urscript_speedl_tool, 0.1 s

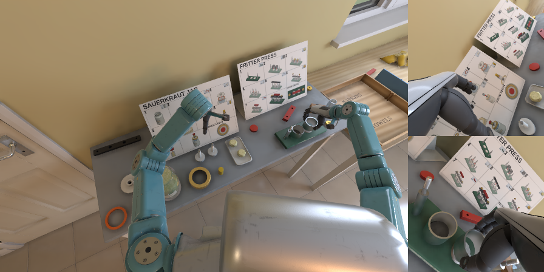R 498 773 565, 1 100 1, -40 0 92, 50, tips 15 13 124, 21 78 125, 4 78 125. L -14 592 462, 0 100 0, -5 0 -100, 96, tips 15 12 123, 21 -106 124, 4 -106 125. Base. Camera 846, -3 84 54, 100 4 0

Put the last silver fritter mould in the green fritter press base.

speedl(in_tool([-0.009, 0.000, 0.034, 0.00, 0.00, 0.00]), a=5) # right
rq_move(160) # right
set_thumb([0.000, 0.000, 0.000]) # right
set_index([0.000, 0.000, 0.000]) # right
set_middle([0.000, 0.000, 0.000]) # right
speedl(in_tool([0.000, 0.000, 0.000, 0.00, 0.00, 0.00]), a=5) # left
rq_move(0) # left
set_thumb([0.000, 0.000, 0.000]) # left
set_index([0.000, 0.000, 0.000]) # left
set_middle([0.000, 0.000, 0.000]) # left
set_base([0.000, 0.000, 0.00])
